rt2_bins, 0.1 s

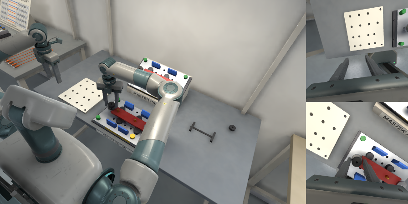R 499 179 86, 0 0 -100, 40 -92 0, 49. L 399 493 185, 0 0 -100, 0 -100 0, 66. Base. Camera -45 -347 867, 64 31 -71, 52 -85 9

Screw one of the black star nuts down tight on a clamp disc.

0 129 128 128 128 128 166 158 128 128 128 128 128 128 124 128 128 128
